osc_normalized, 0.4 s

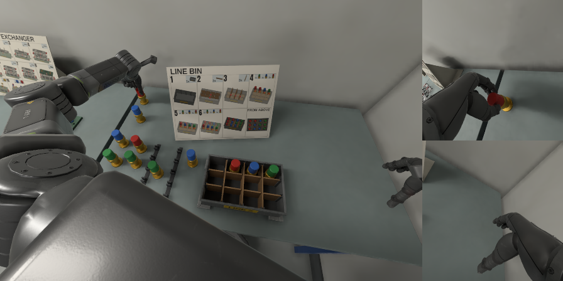R 426 -327 1026, 0 0 -100, 100 1 0, 96, tips 15 -12 123, 21 106 124, 4 106 125, -13 107 122, -28 104 102. L 476 656 930, 0 0 -100, -44 -90 0, 24, tips 15 -27 124, 24 -65 125, 7 -66 125, -10 -41 63, -21 -40 57. Base. Head 28 56. Camera 54 34 1475, 49 26 -83, 47 -88 0

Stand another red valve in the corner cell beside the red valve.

[0.000, 0.000, 0.000, 0.000, 0.000, 0.000, -1.00, 0.000, 0.000, 0.000, 0.000, 0.000, 0.000, 0.000, 0.000, 0.000, 0.000, 0.000, 0.000, 0.000, 0.000, 0.000, -0.002, 0.001, 0.044, 0.000, 0.000, 0.000, 0.82, 0.000, 0.013, 0.011, -0.003, -0.002, 0.005, 0.002, 0.001, 0.003, 0.000, 0.000, -0.019, -0.002, -0.001, -0.017, 0.000, 0.000, 0.000, 0.000, 0.000]
